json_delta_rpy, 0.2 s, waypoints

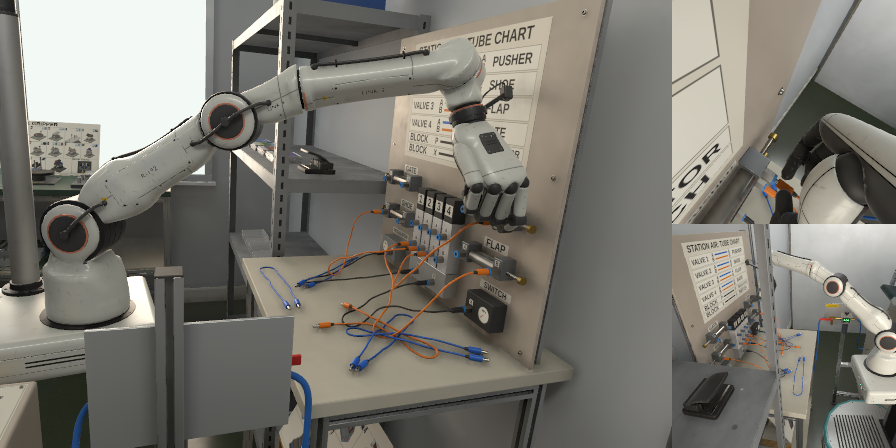R 735 -371 1119, 23 28 -93, -3 -95 -30, 5, tips 21 48 154, 25 86 157, 9 63 92, -14 60 81, -32 58 74. Base. Camera 73 -988 1311, 46 85 -24, 88 -46 8

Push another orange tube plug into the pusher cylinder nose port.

{"arm": {"position": {"x": -2.7, "y": -0.3, "z": -1.2}, "rotation": {"roll": -0.4, "pitch": -1.7, "yaw": -2.0}, "thumb": {"thumb_x": 2.5, "thumb_y": 0.3, "thumb_z": 0.0}, "index": {"index_x": 0.5, "index_y": 0.3, "index_z": -0.6}, "middle": {"middle_x": -1.0, "middle_y": 0.0, "middle_z": 9.0}, "ring": {"ring_x": 0.0, "ring_y": -2.0, "ring_z": 5.0}, "little": {"little_x": 1.0, "little_y": -1.0, "little_z": 4.0}}, "base": {"forward": -0.1, "left": -0.1, "turn_left": 0.0}}
